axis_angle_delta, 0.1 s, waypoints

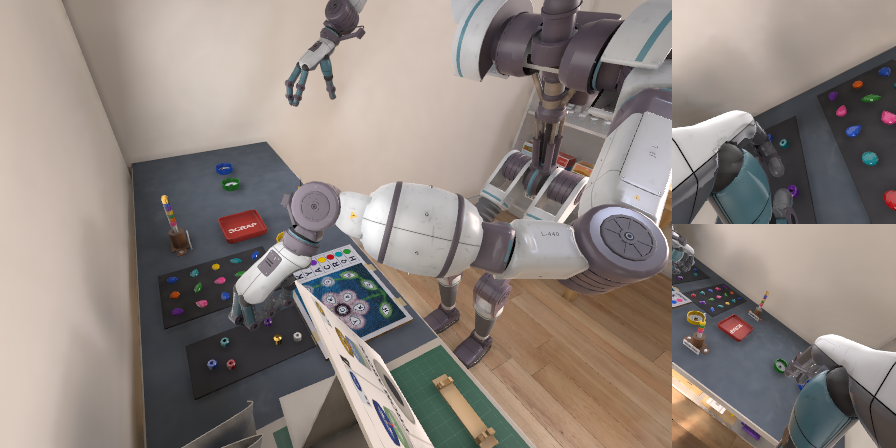R 483 -497 261, 0 0 -100, 100 0 0, 119, tips 21 -13 152, 30 130 154, 6 130 155. L 912 45 32, -1 0 -100, -99 -13 0, 7, tips 24 -38 134, 26 -78 135, 9 -54 92. Base. Camera 1036 446 557, -46 -66 -59, -83 55 3

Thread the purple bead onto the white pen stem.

right position: 0.0 0.0 0.0
left position: 0.0 0.0 -2.3; rotation: 0.24 -0.97 -0.06 0.5; gripper: 0.7; thumb: 0.0 -0.1 0.0; index: 0.0 0.0 0.1; middle: 0.0 0.0 0.0
base: 0.0 0.0 0.0
